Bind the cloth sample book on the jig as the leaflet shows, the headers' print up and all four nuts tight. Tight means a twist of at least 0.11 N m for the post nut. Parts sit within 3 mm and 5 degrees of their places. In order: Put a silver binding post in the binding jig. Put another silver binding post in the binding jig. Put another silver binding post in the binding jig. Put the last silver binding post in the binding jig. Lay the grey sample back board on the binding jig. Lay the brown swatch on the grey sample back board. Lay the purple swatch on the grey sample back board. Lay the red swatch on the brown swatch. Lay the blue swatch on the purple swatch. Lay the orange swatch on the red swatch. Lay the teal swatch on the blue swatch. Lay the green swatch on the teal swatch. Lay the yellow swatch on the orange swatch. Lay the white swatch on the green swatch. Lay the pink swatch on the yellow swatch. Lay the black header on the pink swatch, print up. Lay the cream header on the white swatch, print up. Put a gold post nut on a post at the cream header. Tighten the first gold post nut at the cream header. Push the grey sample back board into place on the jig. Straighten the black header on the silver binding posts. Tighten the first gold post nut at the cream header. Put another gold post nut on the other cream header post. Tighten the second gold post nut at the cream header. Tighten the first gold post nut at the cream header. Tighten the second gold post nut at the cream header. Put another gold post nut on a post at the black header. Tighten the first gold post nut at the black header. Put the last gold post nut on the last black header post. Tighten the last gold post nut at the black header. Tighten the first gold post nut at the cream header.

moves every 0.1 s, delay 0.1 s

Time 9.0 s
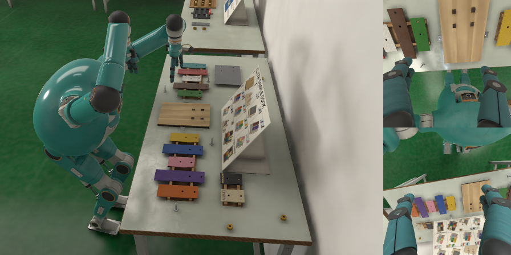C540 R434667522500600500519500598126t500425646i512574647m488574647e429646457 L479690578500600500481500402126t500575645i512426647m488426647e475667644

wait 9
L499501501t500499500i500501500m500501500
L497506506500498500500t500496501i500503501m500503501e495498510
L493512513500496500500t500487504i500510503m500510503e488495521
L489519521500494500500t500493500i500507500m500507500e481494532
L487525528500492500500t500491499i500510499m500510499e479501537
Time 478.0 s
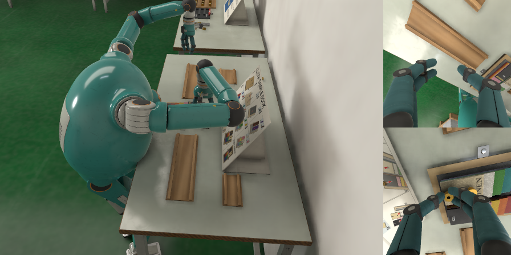C540 R511727549500600501403499523008t500487645i512509645m488515646e534676478 L493694642500600500545500411040t500529645i512472646m488472646e425660657

R499499501500517500500
R500500501500517500500i500498499m500485494
R500499501500516500500
R500499501500510500500
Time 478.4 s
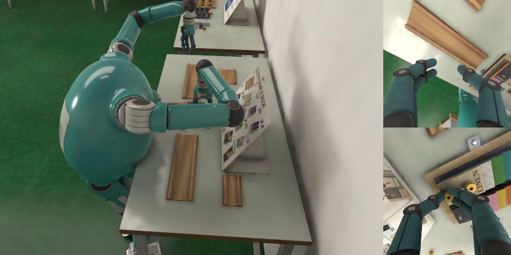C540 R511727549500600501411499546007t500488645i512508644m488515646e534677478 L493694642500600500545500411040t500529645i512472646m488472646e425660657

hold
hold
R500499502500507500500
R499500502500514500500i500500501
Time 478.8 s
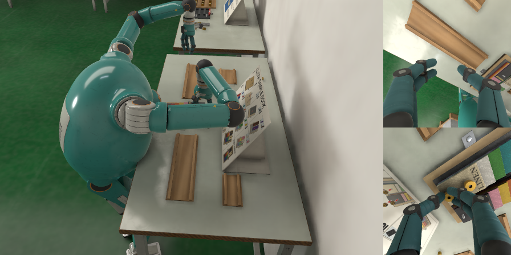C540 R511727549500600501416499554006t500488645i512507644m488515646e534677478 L493694642500600500545500411040t500529645i512472646m488472646e425660657

R499500502500517500500
R499499502500516500500
R500500502500510500500
R500500502i500502500m500483493
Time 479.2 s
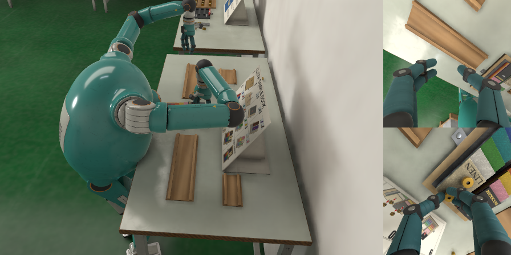C540 R510727549500600500429500570006t500488645i512506644m488516646e534677478 L493694642500600500545500411040t500529645i512472646m488472646e425660657

hold
hold
R500500503500507500500
R501500503500512500500
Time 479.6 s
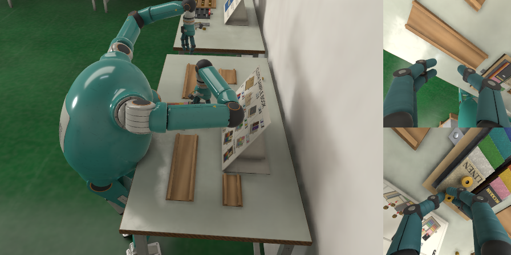C540 R510727549500600500431500572006t500488645i512507644m488516646e534677478 L493694642500600500545500411040t500529645i512472646m488472646e425660657

R501500504501514500500
R501500504501513499500
R501500503500509499500
R501500503500504500500
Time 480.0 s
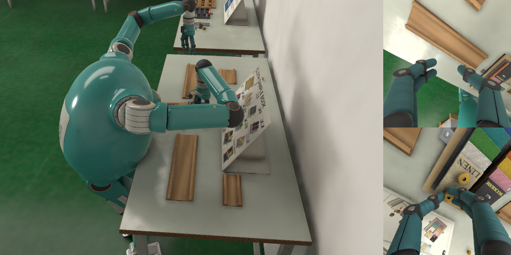C540 R510727549500600501445500584007t500488645i512508644m488515646e534677478 L493694642500600500545500411040t500529645i512472646m488472646e425660657

hold
hold
R501500503500507500500e500496501
R501500503500514500500
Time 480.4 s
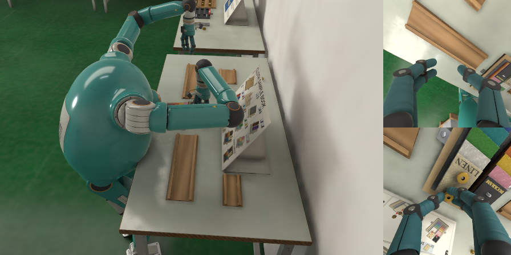C540 R510727549500600500448500585007t500488645i512508644m488515646e534678479 L493694642500600500545500411040t500529645i512472646m488472646e425660657

R501499503501516499500i500502501
R501499502501515499500
R501500502500510500500
hold
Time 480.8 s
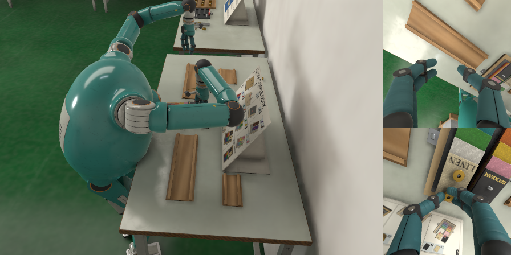C540 R510727549501600501467500594006t500488645i512507644m488515646e534677479 L493694642500600500545500411040t500529645i512472646m488472646e425660657

hold
R501499501
R500499500t500511495m500487494
Rt500504498i500501500m500495498
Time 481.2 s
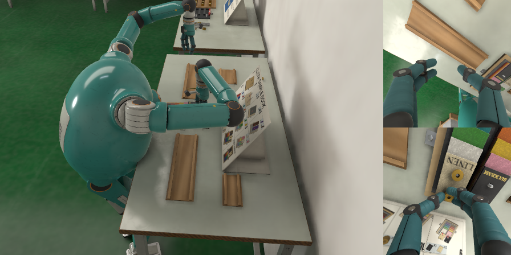C540 R510727549500600500469500595006t500488645i512507644m488515646e534677479 L493694642500600500545500411040t500529645i512472646m488472646e425660657

R500500501500501500500t500499500m500501500
Rt500498500i500502500m500501500
Rt500497500i500504500m500503500
Rt500496500i500506501m500504500
Rt500494500i500512502m500505500
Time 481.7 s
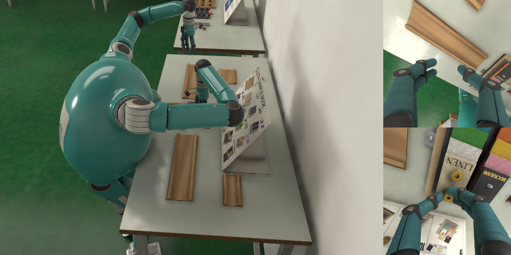C540 R510727549500600500470500595010t500485645i512507644m488518647e534677479 L493694642500600500545500411040t500529645i512472646m488472646e425660657

Ri500514503m500502500
Ri500512502m500499500
Ri500504501
hold
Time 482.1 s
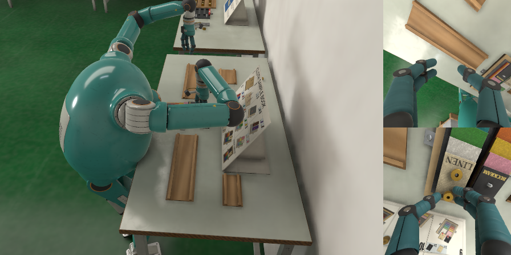C540 R510727549501600500470500595024t500480645i512520646m488521647e534677479 L493694643500600500545500411040t500529645i512472646m488472646e425660657

Ri500498500
hold
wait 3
R500496500
R500493500
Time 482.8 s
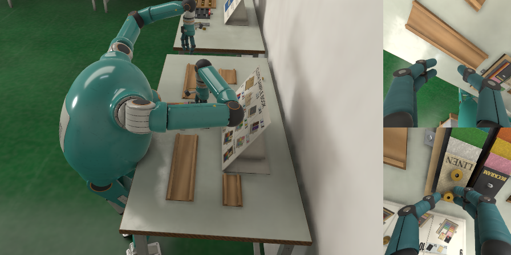C540 R510727549500600500470500595023t500479645i512520646m488520647e534677479 L493694643500600500545500411040t500529645i512472646m488472646e425660657

R500492500
R500493500
R499495500500496500500
R498498500500492500500
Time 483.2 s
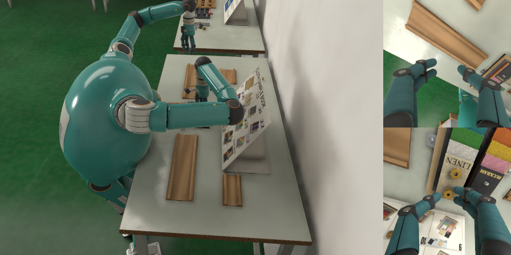C540 R510724549501600500470500595023t500479645i512520646m488520647e534675479 L493694643500600500545500411040t500529645i512472646m488472646e425660657

R496500501500487500500
R495501501500484500500
R495501501500482500500
R495500500500482500500
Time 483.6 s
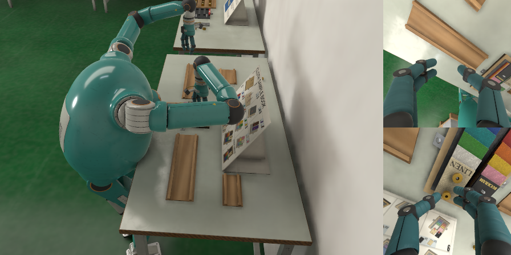C540 R508724550501600501450500587023t500479645i512520646m488520647e533675480 L493694643500600500545500411040t500529645i512472646m488472646e425660657

R495500500500482500500
R495499500500482500500
R495499500500482500500
R495500500500482500500
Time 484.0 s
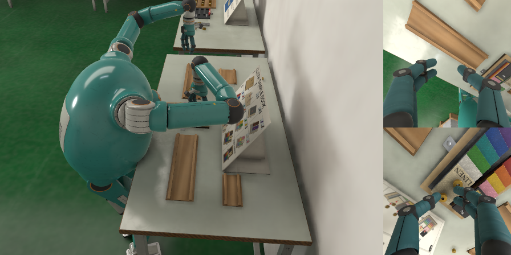C540 R506723550500600501428500570023t500479645i512520646m488520647e533675480 L493694643500600500545500411040t500529645i512472646m488472646e425660657

R495500501500482500500
R494500501500482500500
R494500500500482500500
R495500500500482500500
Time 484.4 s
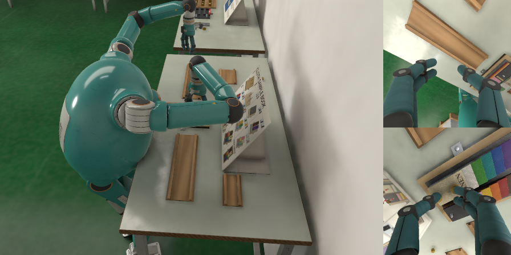C540 R503723550500600501412500547023t500479645i512520646m488520647e533675481 L493694643500600500545500411040t500529645i512472646m488472646e425660657

R495500501500482500500
R495500502500482500500
R495500502500482500500
R495500501500483500500
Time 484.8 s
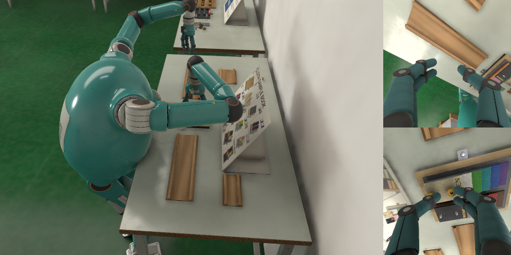C540 R501723550500600501402500521023t500479645i512520646m488520647e533675483 L493694643500600500545500411040t500529645i512472646m488472646e425660657

R496500500500486500500
R497500500500490500500
hold
hold
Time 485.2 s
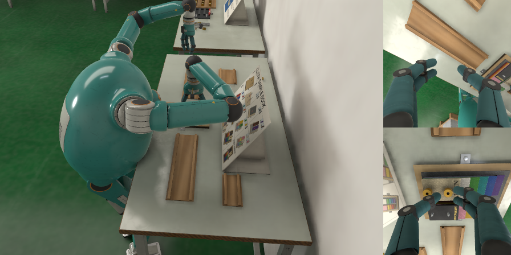C540 R500723551500600501400500502023t500479645i512520646m488520647e533675484 L493694643500600500545500411040t500529645i512472646m488472646e425660657

hold
R500502500
R500504500
R499506500
R499507500
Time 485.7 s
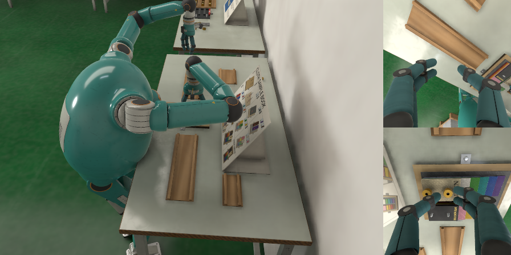C540 R500724551500600501400500502023t500479645i512520646m488520647e533676484 L493694643500600500545500411040t500529645i512472646m488472646e425660657

R499506501
R499505501
hold
hold
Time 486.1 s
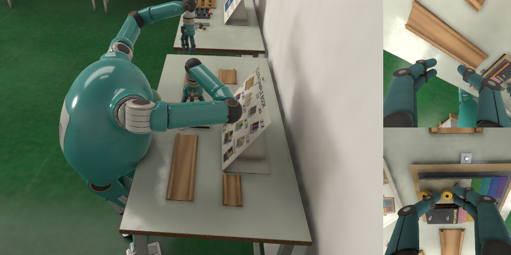C540 R499727551500600501400500502023t500479645i512520646m488520647e532677484 L493694643500600500545500411040t500529645i512472646m488472646e425660657

hold
Rt500504500i500496500m500495500
hold
Ri500496500m500495500
Rt500504500i500496500m500495500
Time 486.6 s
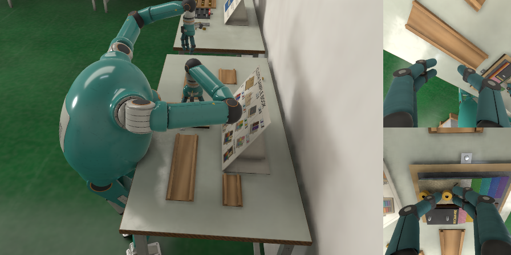C540 R499727551500600501400500502018t500482645i512517646m488517647e532678484 L493694643500600500545500411040t500529645i512472646m488472646e425660657

Rt500499500i500496500m500496500
Ri500496500
Rt500502499i500499499m500499499
Rt500510497i500496498m500495498
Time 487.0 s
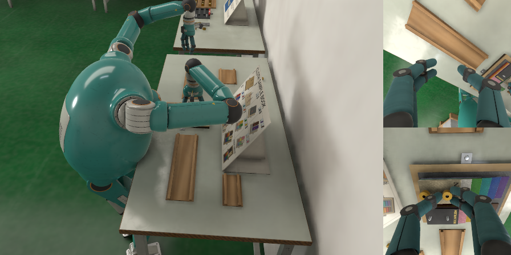C540 R499727551500600501400500502014t500482645i512513646m488512647e532678484 L493694643500600500545500411040t500529645i512472646m488472646e425660657

Rt500516495i500492497m500490496
Rt500516493i500490496m500489495
Rt500515494m500489495
Ri500490496m500488495
Rm500489496
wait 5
R499500500500507500500
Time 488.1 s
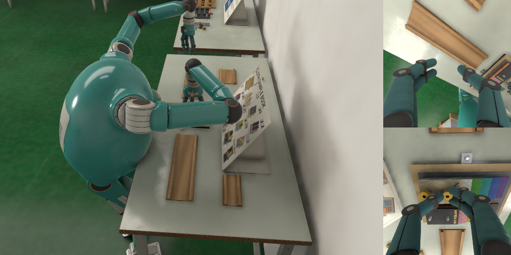C540 R499727551500600501400500502008t500485645i512511645m488510646e532678484 L493694643500600500545500411040t500529645i512472646m488472646e425660657

R499500499500514500500
R499500499500516500500e500497500
R499500499500517500500
R499500499500517501500i500492497
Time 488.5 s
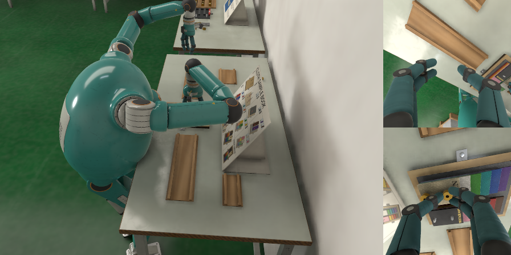C540 R499727551500600501402500521009t500485645i512510645m488511646e532677484 L493694643500600500545500411040t500529645i512472646m488472646e425660657

R499501499500516501500
R499500500500511500500
R499500500t500516493i500495498m500487494
hold
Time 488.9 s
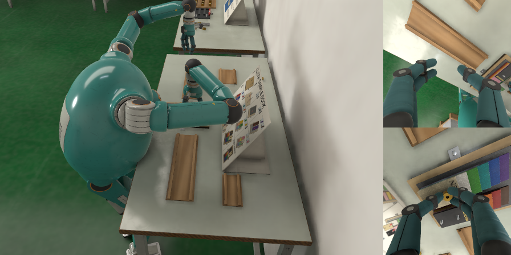C540 R499727550500600501408500539008t500485645i512509645m488512646e533677483 L493694642500600500545500411040t500529645i512472646m488472646e425660657

hold
R499500501500507500500
R499501501500513500500
R500500501500516500500
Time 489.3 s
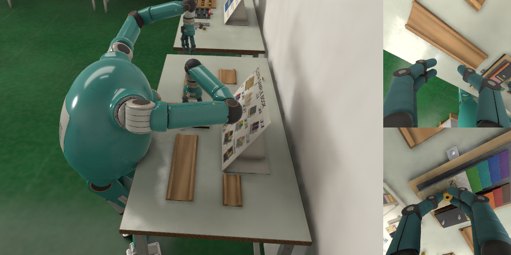C540 R499727550500600501411500546008t500485645i512508645m488512646e532677483 L493694642500600500545500411040t500529645i512472646m488472646e425660657

R500500501500515500500
R500500501500510500500
hold
hold
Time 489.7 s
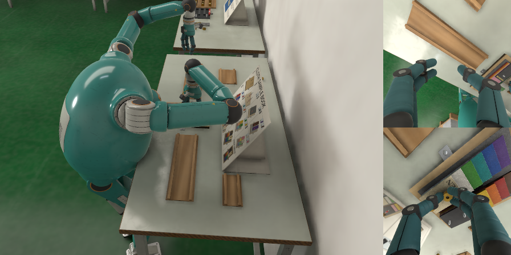C540 R499727550500600501420500560008t500485645i512508645m488512646e532678484 L493694642500600500545500411040t500529645i512472646m488472646e425660657

R499500501500507500500
R499500501500513500500
R499500501500516500500
R499500501500515500500i500497499m500486494
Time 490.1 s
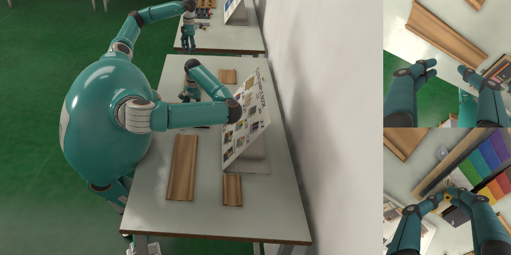C540 R499727550501600501428500570007t500485645i512508644m488512646e532678484 L493694642500600500545500411040t500529645i512472646m488472646e425660657

R499500501500510501500
hold
hold
R499500501500507500500
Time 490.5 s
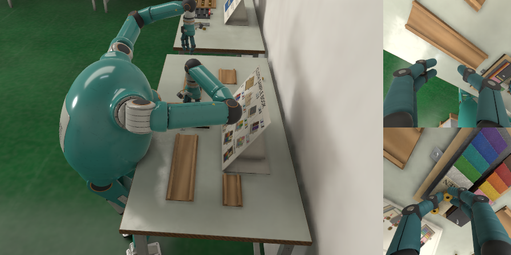C540 R499727550500600500437500578008t500485645i512508645m488512646e532678484 L493694642500600500545500411040t500529645i512472646m488472646e425660657

R499500501500514500500
R499500500500516500500
R499500500500515500500
R500500501500510500500i500499500m500484493
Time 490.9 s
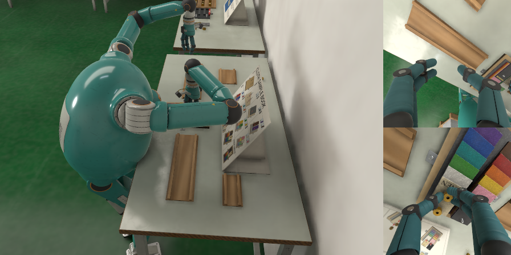C540 R499727550500600500453500588007t500486645i512507644m488513646e532679484 L493694642500600500545500411040t500529645i512472646m488472646e425660657

hold
Ri500501501m500483493
hold
Rt500512495i500501500m500487495
R500500500t500504499i500500499m500495499
Rt500499500m500501500
R500500500t500498500i500502500m500502500
Rt500497499i500504500m500503499
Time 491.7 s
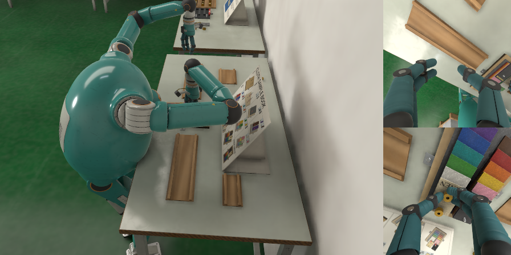C540 R499727550500600500458500591010t500484646i512507644m488515647e532679484 L493694643500600500545500411040t500529645i512472646m488472646e425660657

Rt500496500i500505501m500504500
Rt500495500i500511502m500504500
Rt500497500
Rt500499500
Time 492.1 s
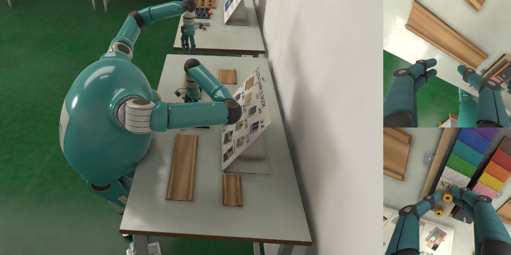C540 R499727550500600500458500591020t500479645i512514645m488519647e532679484 L493694643500600500545500411040t500529645i512472646m488472646e425660657

hold
hold
R500497500
R500494500
R500492500
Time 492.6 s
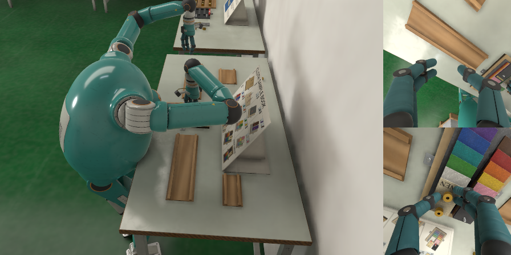C540 R498727550500600500458500591023t500479645i512519646m488520647e532678484 L493694643500600500545500411040t500529645i512472646m488472646e425660657

R500493500i500501501
R501495500500496500500
R503498500500492500500i500501500
R505500500500487500500
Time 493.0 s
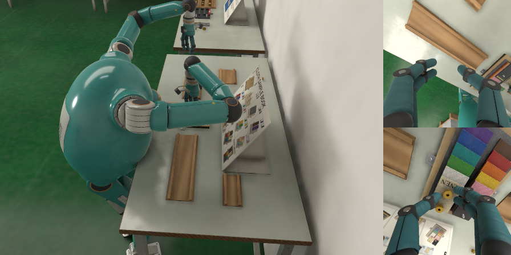C540 R499724550500600500456500590023t500479645i512520647m488520647e532677484 L493694643500600500545500411040t500529645i512472646m488472646e425660657

R506500500500484500500
R507500500500482500500
R507499500500482500500
R507500500500482500500
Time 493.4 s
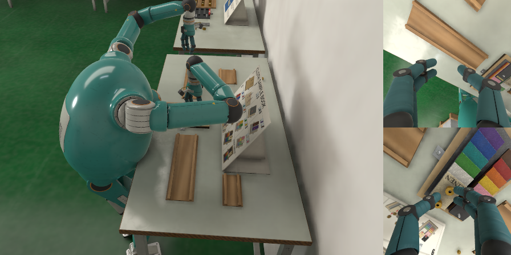C540 R501724550500600500436500577024t500479645i512520646m488520647e533676483 L493694643500600500545500411040t500529645i512472646m488472646e425660657

R507500500500482500500
R507500500500482500500
R507500500500482500500
R507501500500482500500
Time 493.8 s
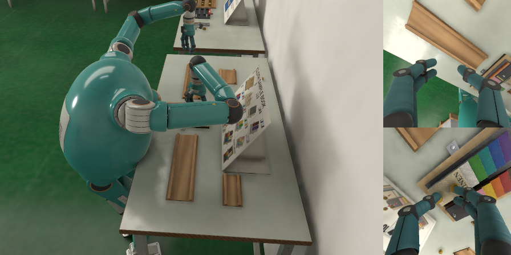C540 R504723550500600500418500557024t500479645i512520646m488520647e533676482 L493694643500600500545500411040t500529645i512472646m488472646e425660657

R507500500500482500500
R506500500500482500500
R506500500500482500500
R507500500500482500500
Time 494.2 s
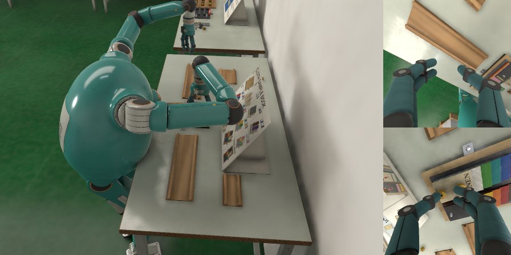C540 R507724550500600500405500532024t500479645i512520646m488520647e533676481 L493694643500600500545500411040t500529645i512472646m488472646e425660657

R507500499500483500500e501496496
R506500499500486500500
R504500500500490500500
R502500501501494500500
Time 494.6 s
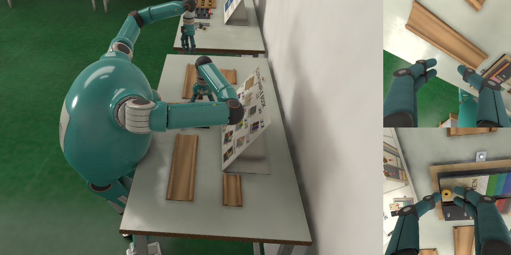C540 R510724550500600500400499507024t500479645i512520646m488520647e534675479 L493694643500600500545500411040t500529645i512472646m488472646e425660657

hold
R500500500500500500500
hold
hold
R499502500
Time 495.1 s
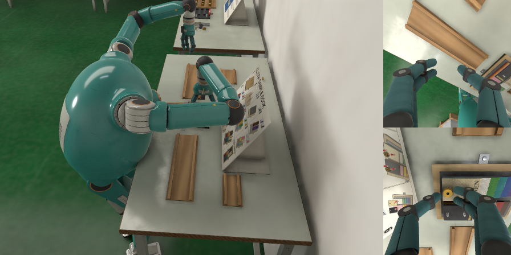C540 R511724550499600501400499502024t500479645i512520646m488520647e534675479 L493694643500600500545500411040t500529645i512472646m488472646e425660657

R499504500
R499506500
R499507500
R499506500
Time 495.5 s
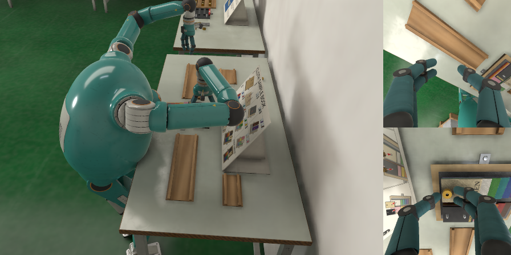C540 R510726550499600501400499502024t500479645i512520646m488520647e533676479 L493694643500600500545500411040t500529645i512472646m488472646e425660657

R500505500
hold
hold
Rt500503500i500496500m500496500
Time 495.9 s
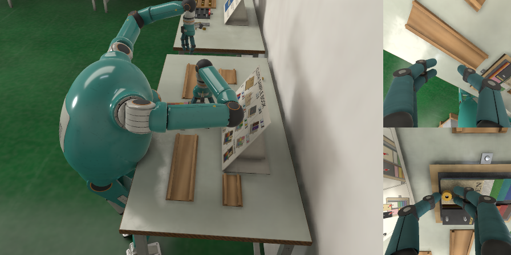C540 R510727550499600501400499502024t500479645i512520646m488520647e533677479 L493694643500600500545500411040t500529645i512472646m488472646e425660657

Rt500504500m500495500
Rt500504500i500496500m500495500
Rt500504500i500496500m500495500
Rt500499500i500496500m500495500
Ri500496500
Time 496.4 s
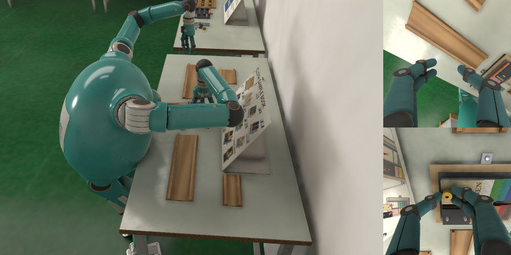C540 R510727550499600501400499502016t500482645i512516646m488515647e533677479 L493694643500600500545500411040t500529645i512472646m488472646e425660657

Rt500502499i500499500m500499499
Rt500508498i500497499m500496498
Rt500509497i500497498
Rm500496498
Rt500508497i500496498m500494498
Rt500509497i500495498m500493497
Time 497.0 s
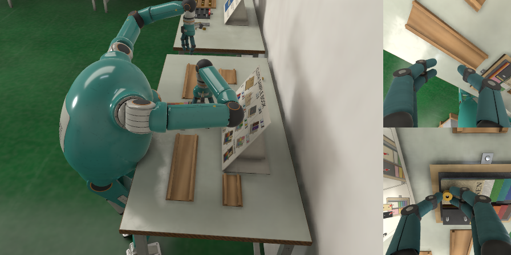C540 R510727550499600501400499502010t500484645i512512645m488511646e533677479 L493694643500600500545500411040t500529645i512472646m488472646e425660657

Rt500511496i500494498m500492497
Rt500512496i500493498m500491497
Rt500514494i500492497m500490496
Rt500515494i500491497m500489496
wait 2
R499500500500507500500
R499500500500515500500
R499499500500517500500
R499499500500517500500
